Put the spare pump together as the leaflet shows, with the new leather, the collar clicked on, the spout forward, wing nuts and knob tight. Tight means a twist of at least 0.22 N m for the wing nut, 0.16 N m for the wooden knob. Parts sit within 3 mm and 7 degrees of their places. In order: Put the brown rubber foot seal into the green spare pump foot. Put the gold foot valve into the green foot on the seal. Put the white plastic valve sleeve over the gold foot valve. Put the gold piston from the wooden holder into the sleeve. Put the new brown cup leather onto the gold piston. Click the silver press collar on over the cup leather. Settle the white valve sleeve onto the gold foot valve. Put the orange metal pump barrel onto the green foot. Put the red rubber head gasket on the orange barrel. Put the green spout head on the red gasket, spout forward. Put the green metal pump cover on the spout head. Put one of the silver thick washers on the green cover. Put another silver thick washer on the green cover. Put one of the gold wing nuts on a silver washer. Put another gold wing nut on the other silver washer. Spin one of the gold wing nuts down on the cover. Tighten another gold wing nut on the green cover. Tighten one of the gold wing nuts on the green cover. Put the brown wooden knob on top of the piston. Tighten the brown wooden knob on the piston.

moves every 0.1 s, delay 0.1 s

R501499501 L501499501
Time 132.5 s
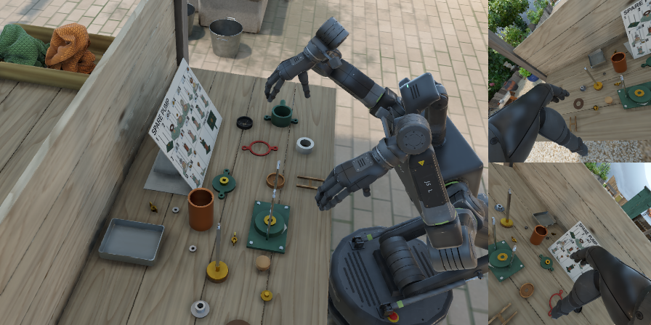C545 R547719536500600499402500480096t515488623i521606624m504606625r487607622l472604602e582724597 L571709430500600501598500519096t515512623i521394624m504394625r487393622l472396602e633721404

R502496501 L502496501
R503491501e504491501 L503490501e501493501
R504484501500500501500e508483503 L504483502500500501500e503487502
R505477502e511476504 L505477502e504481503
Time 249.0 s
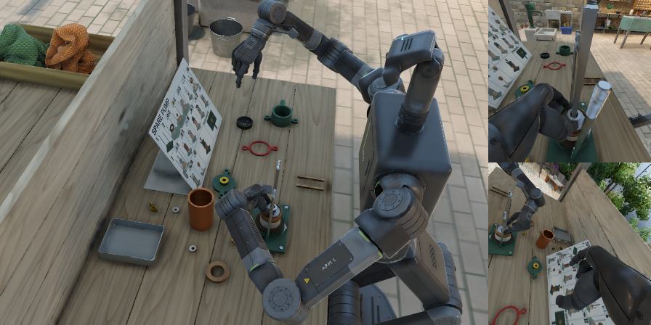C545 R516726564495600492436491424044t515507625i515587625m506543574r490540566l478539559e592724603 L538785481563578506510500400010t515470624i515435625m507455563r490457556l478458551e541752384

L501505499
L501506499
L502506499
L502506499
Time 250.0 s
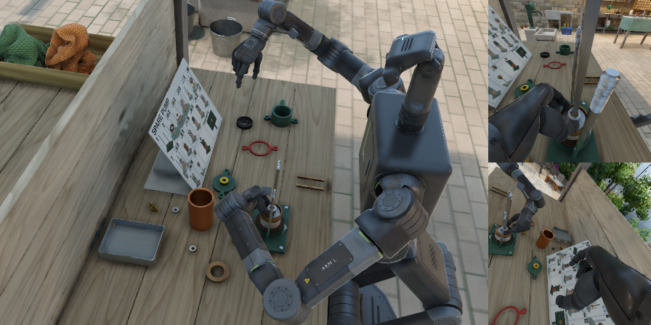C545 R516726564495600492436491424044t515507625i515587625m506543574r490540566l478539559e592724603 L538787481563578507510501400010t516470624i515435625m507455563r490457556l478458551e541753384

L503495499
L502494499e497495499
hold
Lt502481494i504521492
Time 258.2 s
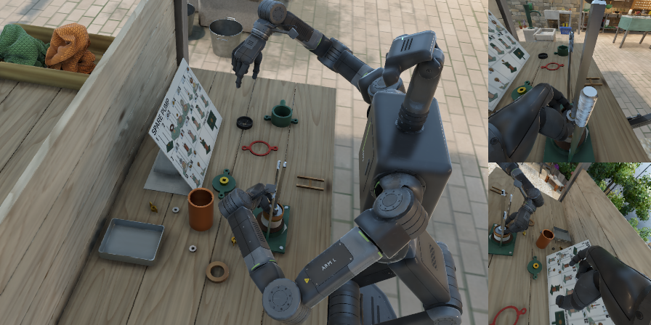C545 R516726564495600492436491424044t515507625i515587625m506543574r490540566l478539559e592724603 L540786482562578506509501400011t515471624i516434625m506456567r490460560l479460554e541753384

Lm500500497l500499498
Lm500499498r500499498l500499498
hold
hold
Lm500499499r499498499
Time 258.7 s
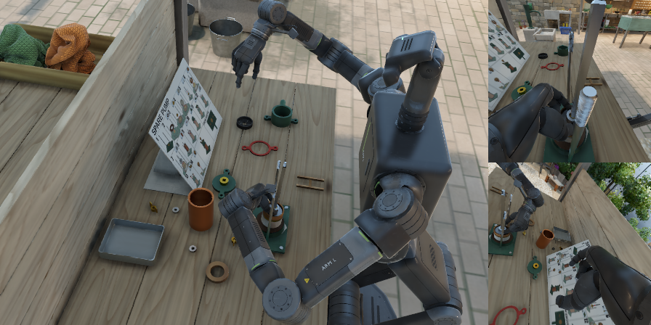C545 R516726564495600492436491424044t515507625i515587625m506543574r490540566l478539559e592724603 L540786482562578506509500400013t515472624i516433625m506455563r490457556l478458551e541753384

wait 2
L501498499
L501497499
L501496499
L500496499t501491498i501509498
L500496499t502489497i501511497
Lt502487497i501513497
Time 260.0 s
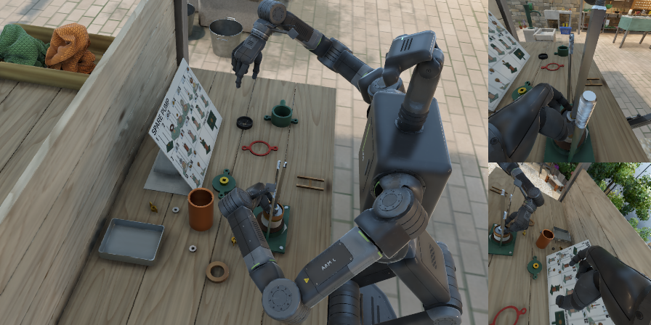C545 R516726564495600492436491424044t515507625i515587625m506543574r490540566l478539559e592724603 L540785482562578506509500400011t514470624i515434625m506455563r489457556l478458551e541752384

Li500499500
Lt500502500i500498500
hold
hold
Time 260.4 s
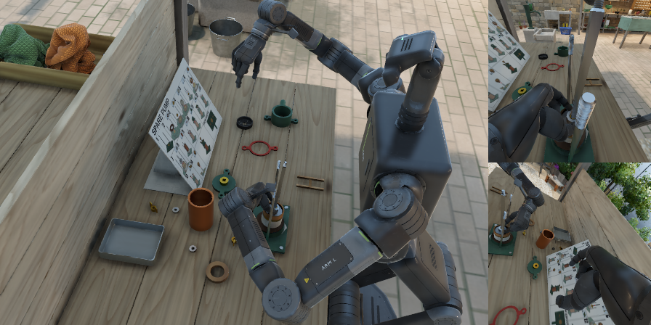C545 R516726564495600492436491424044t515507625i515587625m506543574r490540566l478539559e592724603 L540784482562578506509501400015t513473624i515432625m506455563r489457556l478458551e541752384

hold
L501501499500500499500
L501502499500500498500
L501502499500500498500
L500502498500500498500
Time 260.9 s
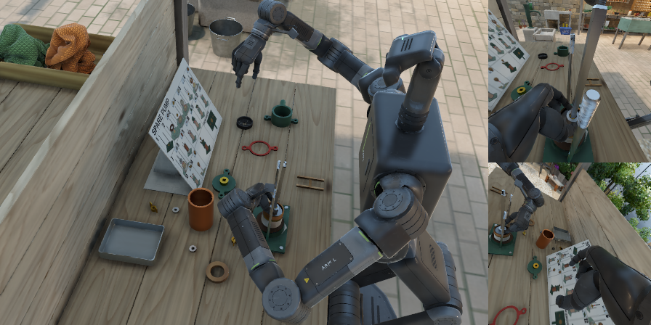C545 R516726564495600492436491424044t515507625i515587625m506543574r490540566l478539559e592724603 L540785482564577506509500400015t514473624i515431625m506455563r489457556l478458551e541753384

L501502498500500498500
L501502498500500498500
L501502499500500498500
L501502499500500498500
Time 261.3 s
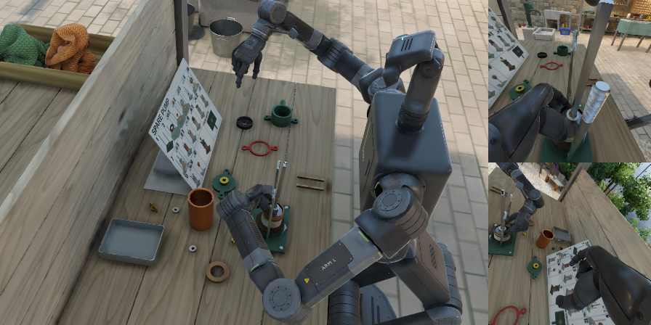C545 R516726564495600492436491424044t515507625i515587625m506543574r490540566l478539559e592724603 L540786482566575506509500400016t514473624i515431625m506455563r489457556l478458551e541753385

hold
L501501498501500499500
hold
hold
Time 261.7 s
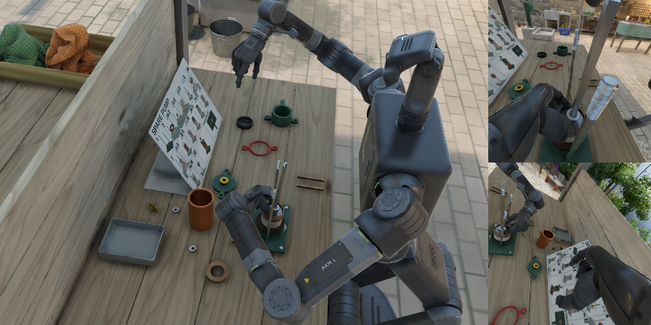C545 R516726564495600492436491424044t515507625i515587625m506543574r490540566l478539559e592724603 L540786482567574506509500400016t515473624i515431625m506455563r489457556l478458551e542754385

L501500499500500500500
hold
Lt500497500i500502500m500502512r501503510l501503509
Lt500495500i500504500
Li500505500r500502508
Lt500495499i500505499m500499502l500500501
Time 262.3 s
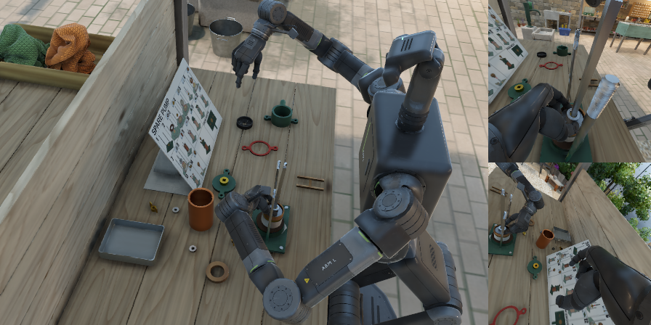C545 R516726564495600492436491424044t515507625i515587625m506543574r490540566l478539559e592724603 L540786482567574506509500400013t515472625i515432626m506457572r490460563l479461558e542754385

Lt501488496i502512496m500500498r500500498l500499498
Lt502480493i503520493m500500497r500500497l501500497
Lt501479493i503520493m500500497r500500497l501499497
Lt501485496i502513497m500500497r500500497
Lt501484495i503515496m500500497r500500497l501500498
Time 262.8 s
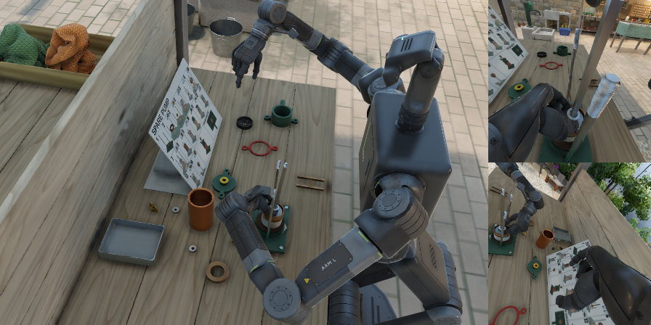C545 R516726564495600492436491424044t515507625i515587625m506543574r490540566l478539559e592724603 L540787482567574506509500400011t515470624i515434625m507456570r490460562l479460556e542754385

Lt500486496i502513497m500500497r500500497l500500498
Lt500484495i502516495m500500497r500500497l500500498
Lt501482494i503518494m500500497l500500498
Lt501480493i503520493m500500497r500499498l500499498
L502498500m500500497r500499498l500499498
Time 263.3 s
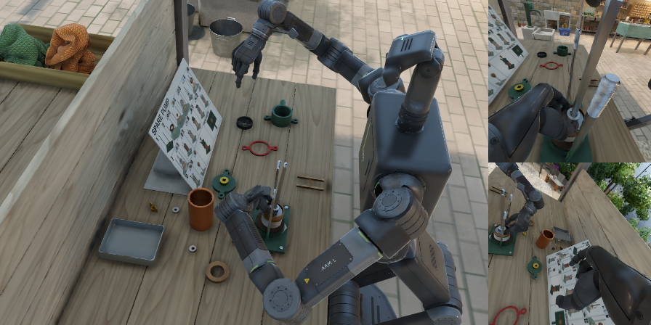C545 R516726564495600492436491424044t515507625i515587625m506543574r490540566l478539559e592724603 L540787482567574506509500400010t515470624i515434625m507456566r490460559l479460553e542754385

L502497500m500499498
Lm500499498r500499499l500499499
L501496499
L501495499
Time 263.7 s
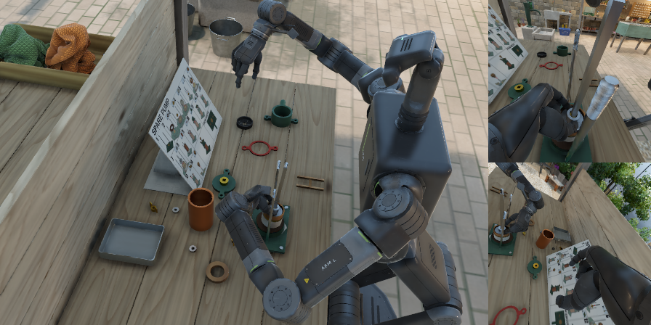C545 R516726564495600492436491424044t515507625i515587625m506543574r490540566l478539559e592724603 L540786482567574506509500400011t514470624i515434625m507456563r490459557l478459552e542754385

L500495499r499499499
hold
hold
hold
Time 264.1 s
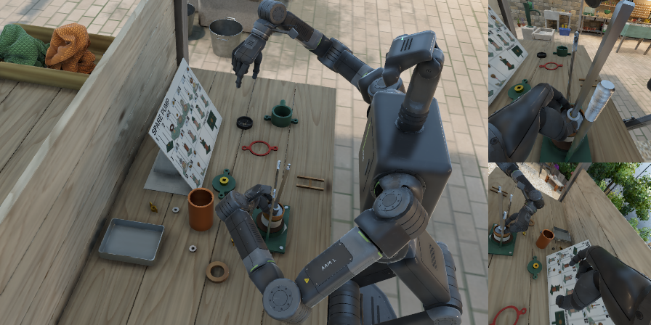C545 R516726564495600492436491424044t515507625i515587625m506543574r490540566l478539559e592724603 L540786482567574506509500400010t513470624i515434625m507455563r490458556l478459551e541754385

Lt505480494r500499500
hold
L501499499
L501500499
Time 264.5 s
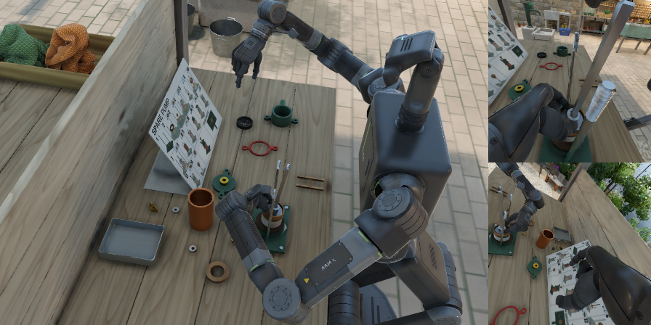C545 R516726564495600492436491424044t515507625i515587625m506543574r490540566l478539559e592724603 L540786482567574506509500400010t513470624i515434625m507455563r490457556l478459551e541754385

L501501499
L501501499
hold
hold
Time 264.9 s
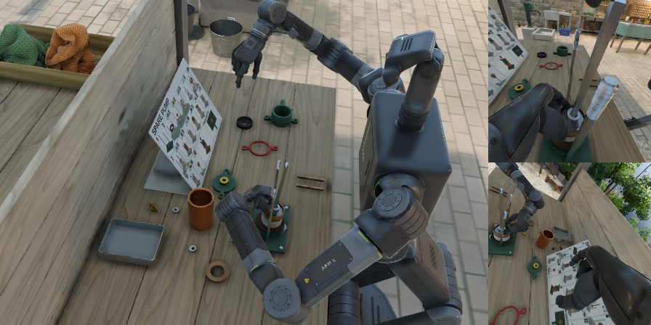C545 R516726564495600492436491424044t515507625i515587625m506543574r490540566l478539559e592724603 L540786482567574506509500400010t515470624i515434625m507455563r490457556l478459551e542754385

Lt502487496i502512497
Lt501496499i501504499
Lt500501500i500499500
Lt500501500i500499500
Lt500502500i500499500
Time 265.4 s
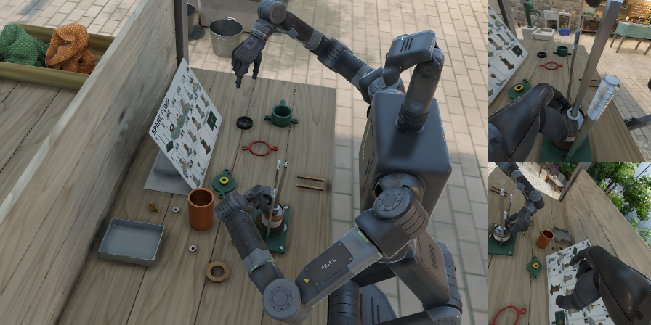C545 R516726564495600492436491424044t515507625i515587625m506543574r490540566l478539559e592724603 L540786482567574506509500400013t515471624i515432625m507455563r490457556l478459551e542754385

Lt500503500i500499500
Lt500504500i500498500
Lt500504500
L500499499
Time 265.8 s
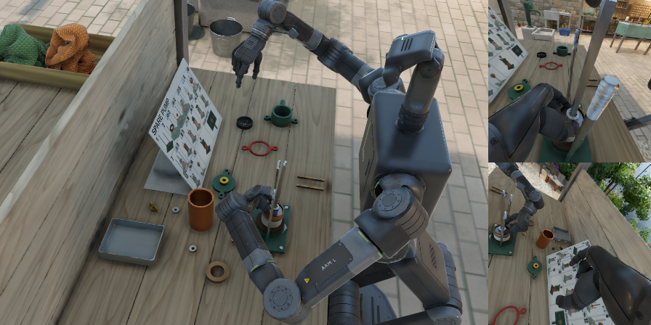C545 R516726564495600492436491424044t515507625i515587625m506543574r490540566l478539559e592724603 L540786482567574506509500400016t515473624i515430625m507455563r490457556l478459551e542754385

L496496499i500501500
L491492499t499503501i500502500
L487493498500501498500t499504501m500500501
L486497497500503496500m500501504r500502502l500501502
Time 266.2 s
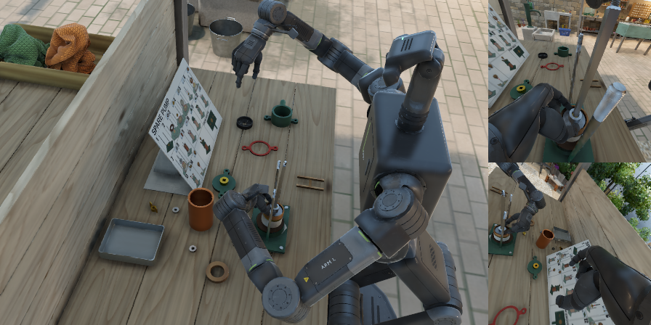C545 R516726564495600492436491424044t515507625i515587625m506543574r490540566l478539559e592724603 L538785482568574506509500400018t515476624i515431625m507455563r490457556l478459551e541753386

L486500498500504495500t500501500i500499500m500501506r500501504l500501504
L488500498501504495500m500500506l500501503
L489500498501503495500m500500503r500500502l501502503
L490500499500503496500m500500502r500502504l501502503
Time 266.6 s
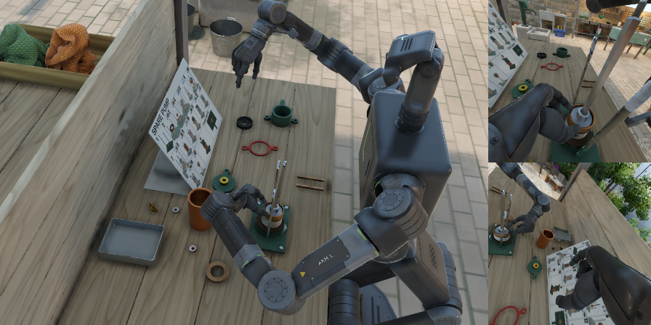C545 R516726564495600492436491424044t515507625i515587625m506543574r490540566l478539559e592724603 L532785481574568503504501400020t514477625i515430625m507456569r490458560l478460555e538753391

L494499499m500500502e494495508
L498499499500501499500r500502503
Lm499500502r500500502l500500502
Lm499500502r500500502
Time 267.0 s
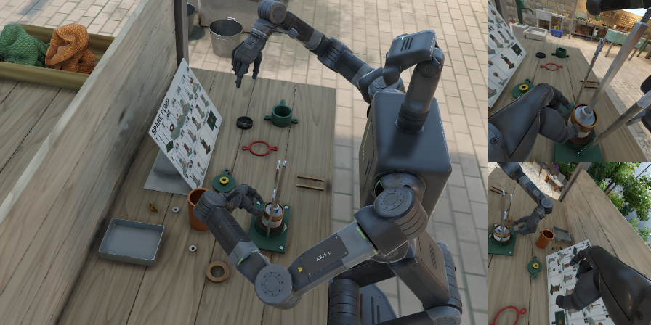C545 R516726564495600492436491424044t515507625i515587625m506543574r490540566l478539559e592723603 L530785481575566501502500400019t514477624i515430625m507456571r490461564l479462558e537752393

Lm500500502
Lm500500502r500499501l501499501
Lm500500502
L501499500
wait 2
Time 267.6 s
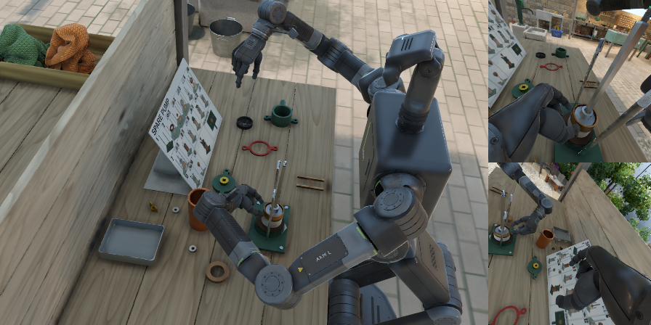C545 R516726564495600492436491424044t515507625i515587625m506543574r490540566l478539559e592724603 L530785481575566501502500400019t514477624i515429625m506457574r490460566l479461560e537752393

hold
L500505500500501498500t500505500i500494500
L498511501500503496500t500511500i500489500
L498515502500504495500t501516500i500484500
L497516503500504495500t501514500i500487500
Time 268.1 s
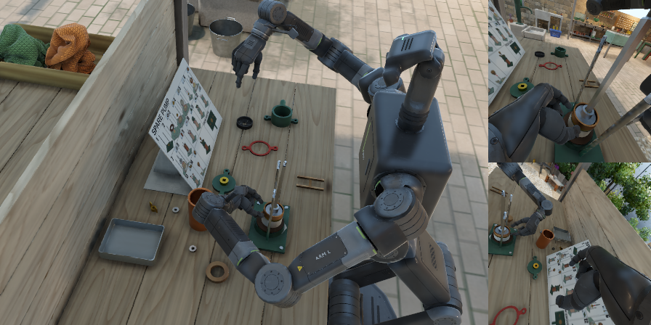C545 R516726564495600492436491424044t515507625i515587625m506543574r490540566l478539559e592724603 L530788482577563499499500400031t514484625i515421625m506457574r490460566l479461560e536754398

L497516502500503496500
L498514500500503496500
L499508499
hold
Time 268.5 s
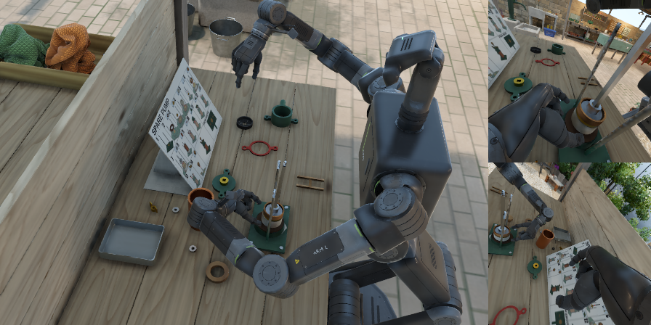C545 R516726564495600492436491424044t515507625i515587625m506543574r490540566l478539559e592724603 L529793482581559496495500400047t515495625i515411625m506457574r490460566l479461560e536755403

hold
hold
L505501499
L509503499
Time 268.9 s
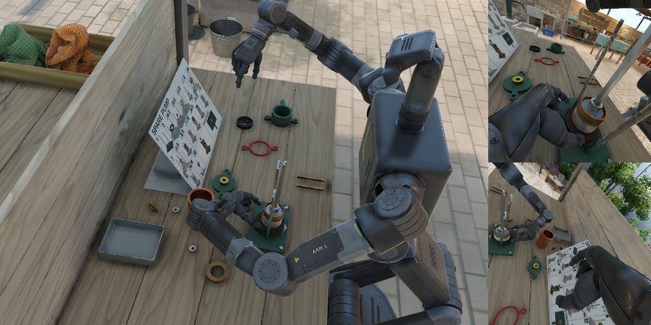C545 R516726564495600492436491424044t515507625i515587625m506543574r490540566l478539559e592723603 L529794483581558496495500400047t515496625i515411625m506457574r490460566l479461560e536755404

L512504499
L512504499
L512503499
L513501498
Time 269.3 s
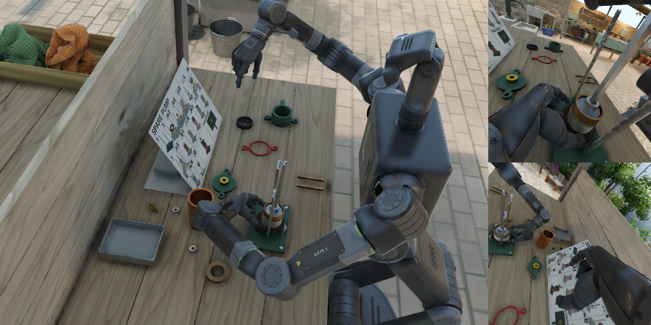C545 R516726564495600492436491424044t515507625i515587625m506543574r490540566l478539559e592724603 L534796483581558496495500400047t515496625i515411625m506457574r490460566l479461560e538758401

L512500498
L511500498
L507500499
hold
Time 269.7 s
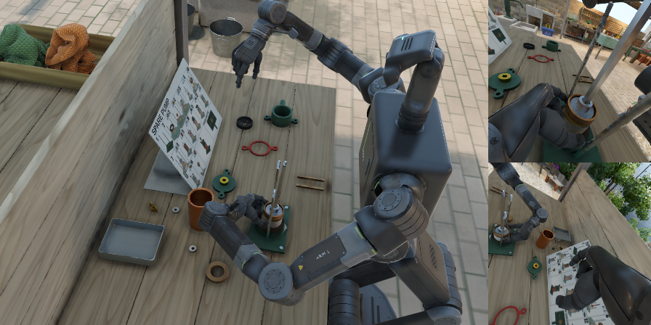C545 R516726564495600492436491424044t515507625i515587625m506543574r490540566l478539559e592724603 L538797482581558496495500400047t515496625i515411625m506457574r490460566l479461560e540759399

hold
hold
Lt500496500i500505500
hold
Lt500496500i500505500
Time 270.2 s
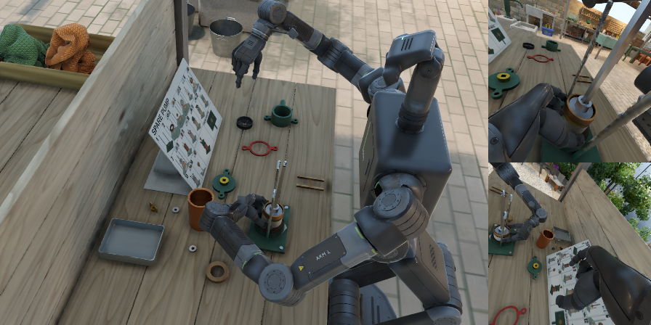C545 R516726564495600492436491424044t515507625i515587625m506543574r490540566l478539559e592724603 L538797482581558496495500400044t515494625i515414625m506457574r490460566l479461560e540759399

Lt499496500i500505500
Li500501500
Lt500501500
Lt501495500i501507500m500500499l500500499
Lt501488499i501514499m500500497r500500497l500500497
Lt501483498i502519498
Lm500500497r500500497l501500497
Lt501482498i502519497m500500497r500500497l501499498
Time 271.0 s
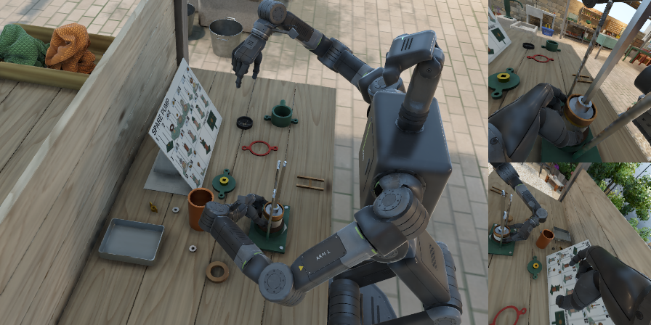C545 R516726564495600492436491424044t515507625i515587625m506543574r490540566l478539559e592724603 L538797482581558496495500400038t515490624i515418625m506457572r490460563l479461557e540759399

Lm500500497l501499498
Li501519498m500500497r500500497l500500498
Lm500500497l500500498
Lm500500497r500499497l500500498
hold
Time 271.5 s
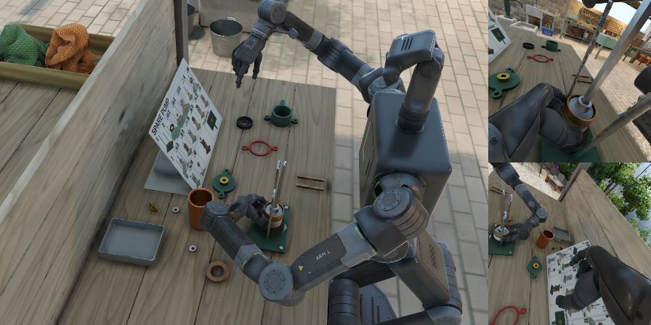C545 R516726564495600492436491424044t515507625i515587625m506543574r490540566l478539559e592723603 L538797482581558496495500400037t515489624i515418625m506457567r490460559l479460554e540759399

L500499499m500500497r500499498l500499498
L499499498
L498499498m500499498r499499498
L497500498
L497499498
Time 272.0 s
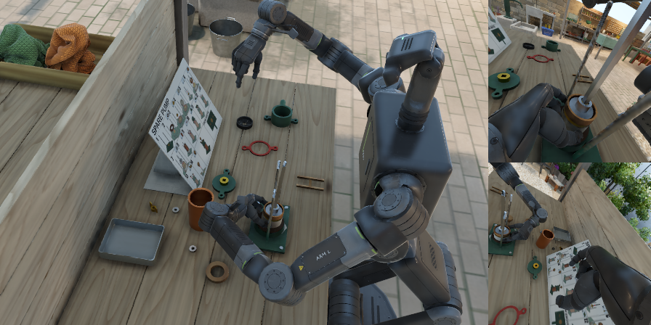C545 R516726564495600492436491424044t515507625i515587625m506543574r490540566l478539559e592724603 L537797482581558496495500400037t515489624i515418625m506456563r490458557l478459551e540759399

L497499497
L497500497
L497500498
hold
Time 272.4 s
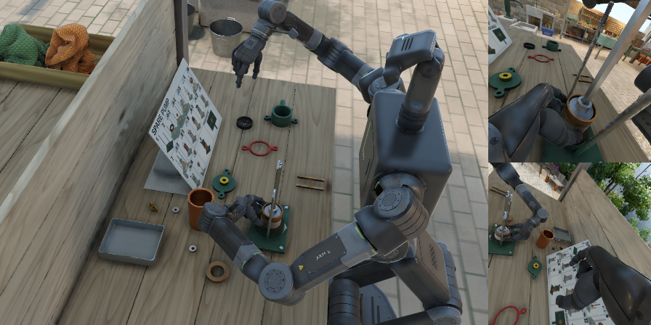C545 R516726564495600492436491424044t515507625i515587625m506543574r490540566l478539559e592724603 L536797482581558496495500400037t514489624i515418625m506456563r490458556l478459551e540759399

hold
Lt501487499i501514498r500499500l500499500
Lt500496500i500505500l500499500
Lt500501500i500499500r500501500l500501500
Lt500501500i500499500r500501500l500501500
Lt500502500i500498500
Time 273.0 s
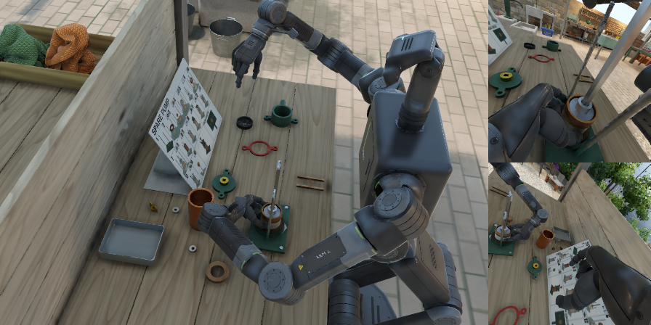C545 R516726564495600492436491424044t515507625i515587625m506543574r490540566l478539559e592724603 L536797482581558496494500400039t514490624i515417626m506456563r490458556l478459551e540759400

Lt500502500i500498500
L501499499t500505500i500495500m500500502r500500501l501500501
Li500495500m500501506r500501502l501502503
Lt501504500m500502507r500501505l501501505
Lt501502500m500501507
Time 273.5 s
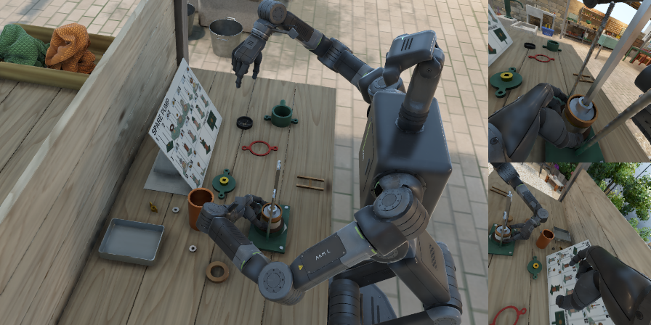C545 R516726564495600492436491424044t515507625i515587625m506543574r490540566l478539559e592724603 L536797482581558496495500400045t514494624i515412626m506456565r490459557l478460552e540759400

L500499499m500500505l500500502
L496498499m500499504r500500502l500500502
L491496500r500500502
L484497500r500500502
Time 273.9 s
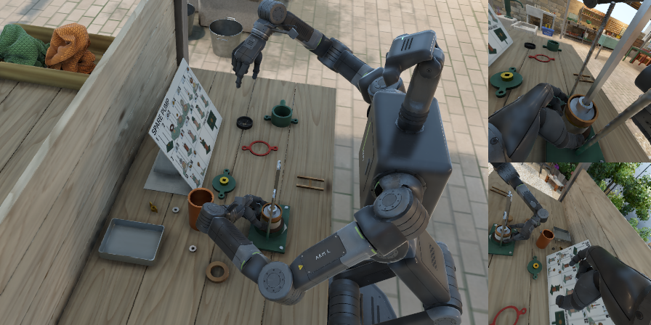C545 R516726564495600492436491424044t515507625i515587625m506543574r490540566l478539559e592724603 L535797482581558496495500400048t515496624i515411626m506457574r490460562l478461557e539758401

L480497500r500500502l501500502e490491513
L483486500r500500502e489488508
L489473500r500500502
L493466499l500500501
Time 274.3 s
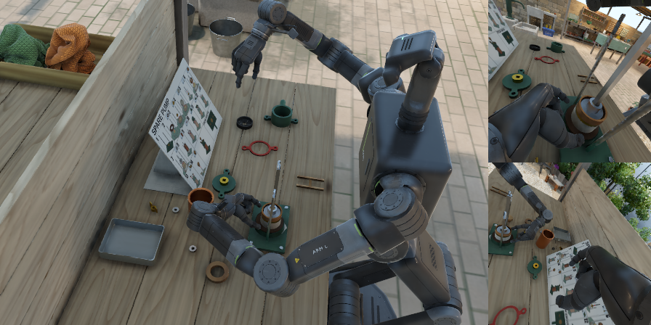C545 R516726564495600492436491424044t515507625i515587625m506543574r490540566l478539559e592724603 L528795482581558496495500400048t515496624i515411626m506456574r490460564l479461559e536755404

L494466499r500500501
L495469499
L495475499
L497485499
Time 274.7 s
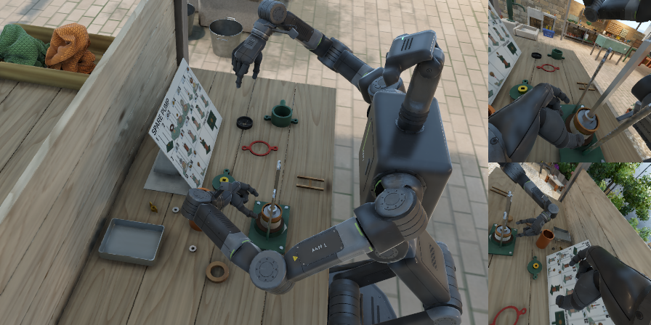C545 R516726564495600492436491424044t515507625i515587625m506543574r490540566l478539559e592723603 L525782482581558496495500400048t515496624i515411626m506456574r490460566l479461560e533751402

L499494499
hold
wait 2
Lm500500501
Lt500504500i502495500m499499511r500500503l501501501
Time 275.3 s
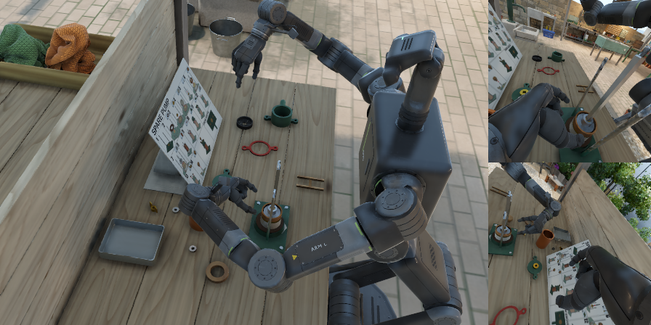C545 R516726564495600492436491424044t515507625i515587625m506543574r490540566l478539559e592723603 L524778482581558496495500400048t515496624i515411626m506456574r490460566l479461560e532749402

Lt500510500i504489500m498489532r499499525l502503513
Lt500514499i505487499m498461546r497474550l499491538
Lt500512498i504492499m499441536r497445550l493460546
Li503494499m500450517r498437527l492433526
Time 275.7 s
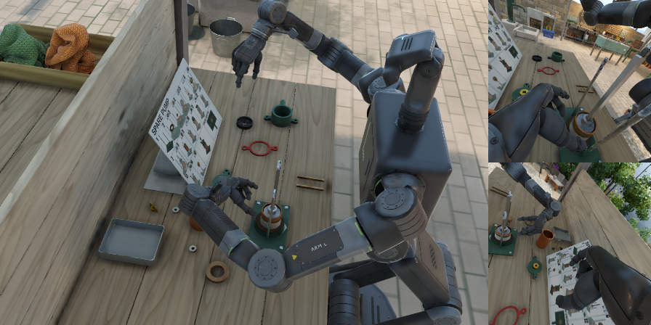C545 R516726564495600492436491424044t515507625i515587625m506543574r490540566l478539559e592723603 L524778482581558496495500400078t515508624i519398625m504433618r488448607l479460589e532749402

Li501497499m500477501r500465507l495450505
Lt500501500m500492500r501484498l499475494
Lr500493498l500491496
hold
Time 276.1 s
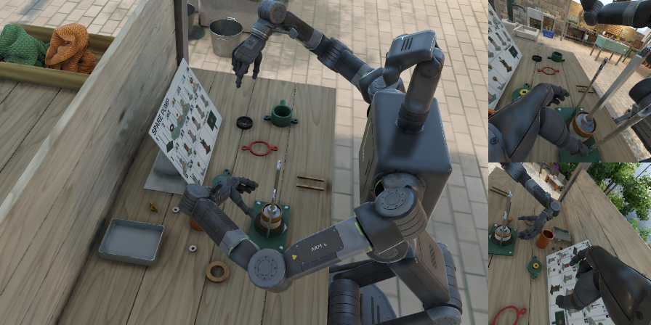C545 R516726564495600492436491424044t515507625i515587625m506543574r490540566l478539559e592723603 L524778482581558496495500400096t515513623i521395624m504395625r488397623l472400604e532749402

Lm500499500
Lr500499500
L500498498500499499500
L498494496500496498500
L494489492501491496500
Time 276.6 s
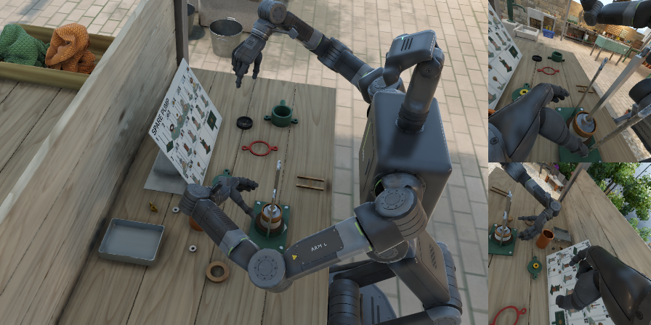C545 R516726564495600492436491424044t515507625i515587625m506543574r490540566l478539559e592723603 L524778482582558496495500400096t515512623i521394624m504394626r487393621l472396602e532749402

L490483488501487494500
L486480484501484493500e505497473
L481479481502482493500e507495471
L477480479503481493500e508496472
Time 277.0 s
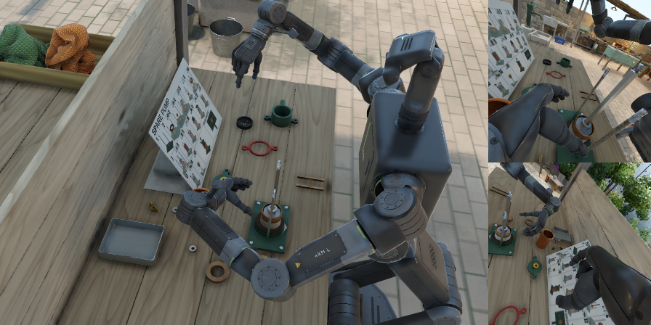C545 R516726564495600492436491424044t515507625i515587625m506543574r490540566l478539559e592724603 L519771478585551513515501401096t515512623i521394624m504394625r487393621l472396602e535748391

L474483478503481493500
L471488477503481493500
L469493476504482493500
L467497476505482493500
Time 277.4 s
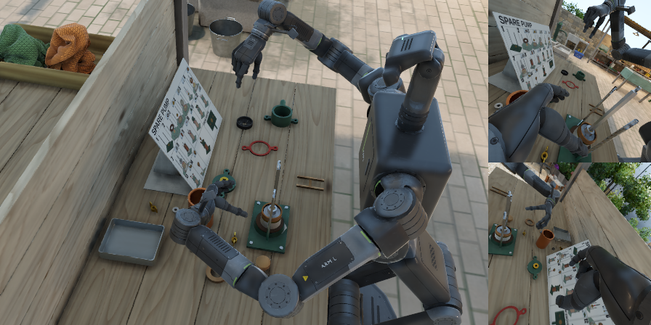C545 R516726564495600492436491424044t515507625i515587625m506543574r490540566l478539559e592724603 L510765471583543535537502407096t515512623i521394624m504394625r487393621l472396602e538748384

L466502478506482493500
L467506480506481493500
L467511483506481493500
L468516485506482494500
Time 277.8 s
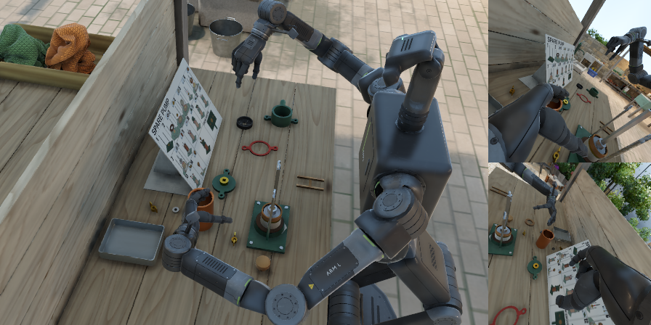C545 R516726564495600492436491424044t515507625i515587625m506543574r490540566l478539559e592724603 L496765463575531558560504420096t515512623i521394624m504394625r487393621l472396602e541750380

L468521489507482494500
R501499499 L467525492507482494500e502512512
L469527496508482495500e501513517
L474527502507483496500
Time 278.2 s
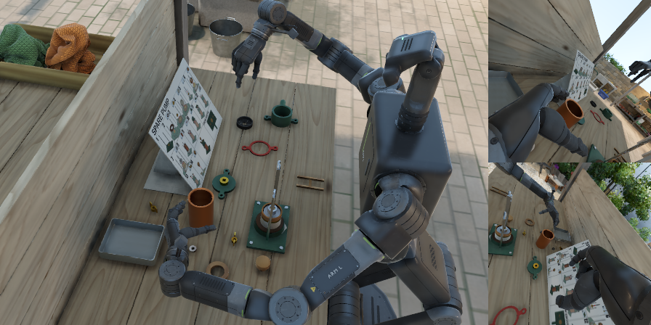C545 R516726564495600492436491424044t515507625i515587625m506543574r490540566l478539559e592724603 L481773459560519578579505439096t515512623i521394624m504394625r487393621l472396602e543755383

L487526515507485497500
L499522524505488498500
L510513527
L513504521
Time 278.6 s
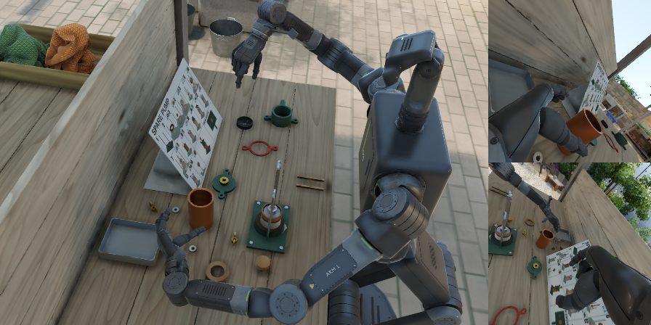C545 R516726564495600492436491424044t515507625i515587625m506543574r490540566l478539559e592724603 L474783465543508590590506457096t515512623i521394624m504394625r487393621l472396602e546762390

L510500511
hold
hold
hold
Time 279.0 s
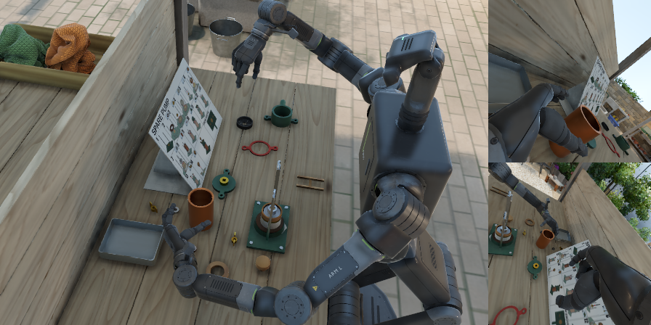C545 R516726564495600492436491424044t515507625i515587625m506543574r490540566l478539559e592724603 L477784470541508591591506458096t515512623i521394624m504394625r487393621l472396602e549765390

L503501506
L507504513
L509506518
L509506518
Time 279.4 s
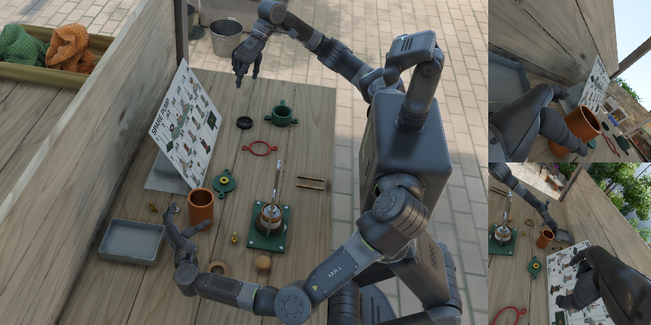C545 R516726564495600492436491424044t515507625i515587625m506543574r490540566l478539559e592724603 L478785473541508591591506458096t515512623i521394624m504394625r487393621l472396602e549766392

L509505519
L509506518e502505506
L509506518e502504506
L509505517e503505507
